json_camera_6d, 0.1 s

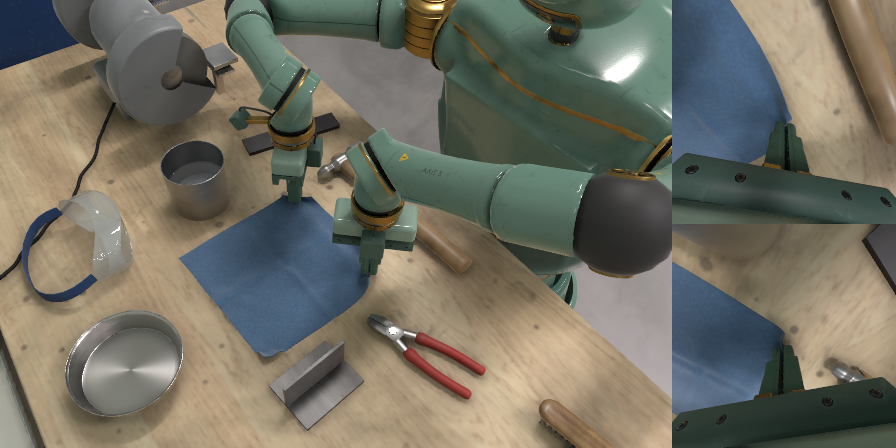R -68 -51 974, -1 65 76, 11 -75 65, 2. L 50 61 881, -3 63 77, 99 11 -5, 2. Camera 747, 0 -63 -78
{"right": {"position": [-0.068, -0.051, 0.974], "rotation": [-0.994, -0.092, 0.060, 0.109, -0.755, 0.647], "gripper": 0.002}, "left": {"position": [0.050, 0.061, 0.881], "rotation": [0.117, -0.767, 0.631, 0.993, 0.108, -0.052], "gripper": 0.002}}

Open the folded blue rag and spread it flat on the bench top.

{"right": {"position": [-0.064, -0.051, 0.980], "rotation": [-0.994, -0.086, 0.066, 0.109, -0.769, 0.630], "gripper": 0.017}, "left": {"position": [0.054, 0.061, 0.887], "rotation": [0.116, -0.773, 0.623, 0.993, 0.091, -0.072], "gripper": 0.004}}
